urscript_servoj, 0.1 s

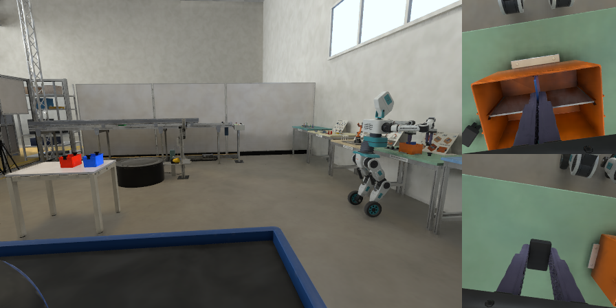R joints 93 58 -78 98 -86 104 -141, 463 -319 178, 0 0 -100, -3 100 0, 33. L joints 93 5 -87 76 -87 94 -107, 474 -27 129, 0 0 -100, -3 100 0, 2. Torso joints 306. Base. Camera -1950 -2941 596, 5 98 -19, 100 -5 -1
servoj([1.6212, 1.0149, -1.3646, 1.7178, -1.5085, 1.8120, -2.4628]) # right
rq_move(190) # right
servoj([1.6272, 0.0911, -1.5252, 1.3308, -1.5244, 1.6358, -1.8693]) # left
rq_move(252) # left
set_torso([0.306])
set_base([0.000, 0.000, 0.0000])

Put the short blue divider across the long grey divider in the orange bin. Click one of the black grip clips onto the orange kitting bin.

rq_move(215) # right
servoj([1.5769, 0.0974, -1.5598, 1.3440, -1.5658, 1.5854, -1.8659]) # left
rq_move(255) # left
set_base([0.000, 0.000, 0.0003])
